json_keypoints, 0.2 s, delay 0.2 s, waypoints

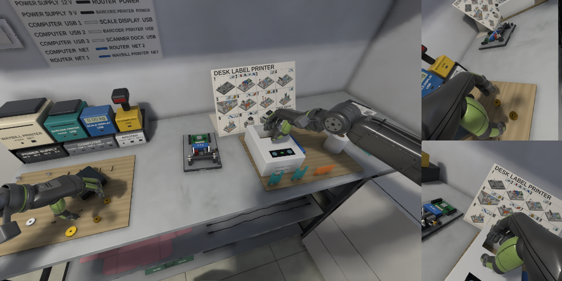R 575 -216 972, 16 31 -94, 91 32 26, 30, tips 15 24 124, 21 69 126, 4 69 125, -12 70 122, -28 72 109. L 336 355 905, 6 -7 -100, -83 55 -9, 60, tips 15 -9 124, 24 -84 125, 6 -84 125, -10 -40 66, -21 -39 60. Base. Head 0 44. Camera 103 0 1380, 72 0 -69, 0 -100 0
{"right": {"points": [555.1, -252.8, 1084.1, 551.9, -223.6, 965.1, 597.2, -207.5, 978.3], "thumb": [15.0, 24.3, 124.5], "index": [20.9, 68.9, 125.6], "middle": [4.1, 69.3, 125.4], "ring": [-12.4, 70.1, 121.7], "little": [-27.8, 72.0, 109.4]}, "left": {"points": [328.5, 364.1, 1024.7, 302.8, 377.3, 901.6, 369.0, 333.0, 909.0], "thumb": [14.7, -9.1, 124.4], "index": [23.7, -84.1, 125.3], "middle": [6.2, -84.2, 125.1], "ring": [-9.8, -40.1, 65.7], "little": [-21.4, -38.7, 60.0]}, "base": [0.0, 0.0, 0.000], "head": [0.001, 0.760]}

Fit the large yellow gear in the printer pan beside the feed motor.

{"right": {"points": [555.8, -253.2, 1084.1, 552.1, -223.7, 965.3, 597.4, -208.0, 978.1], "thumb": [15.1, 24.0, 124.5], "index": [20.9, 69.1, 125.6], "ring": [-12.4, 69.7, 121.7], "little": [-27.6, 71.6, 109.3]}, "left": {"points": [291.5, 419.5, 972.7, 263.3, 445.0, 852.1, 319.4, 387.8, 853.5], "thumb": [14.8, -9.9, 124.4], "index": [23.7, -84.3, 125.3], "middle": [6.2, -83.4, 124.9], "ring": [-9.8, -40.2, 65.7], "little": [-21.2, -38.7, 60.0]}, "base": [-0.1, -0.1, 0.001], "head": [0.003, 0.759]}
